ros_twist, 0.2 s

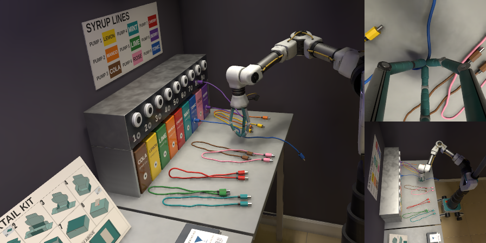R 538 -191 929, -5 0 -100, 5 100 0, 2, tips 0 -5 200, 5 6 200, -9 5 200. Base. Camera 143 1255 1681, 40 -82 -41, -91 -39 -10

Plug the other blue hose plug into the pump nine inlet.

twist: {linear: {x: 0.156, y: 0.081, z: 0.052}, angular: {x: 0.00, y: -0.22, z: -0.26}}
gripper: {position: 0.000}
thumb: {thumb_x: 0.000, thumb_y: 0.000, thumb_z: 0.000}
index: {index_x: 0.000, index_y: 0.000, index_z: 0.000}
middle: {middle_x: 0.000, middle_y: 0.000, middle_z: 0.000}
cmd_vel: {linear: {x: 0.000, y: 0.000}, angular: {z: 0.00}}
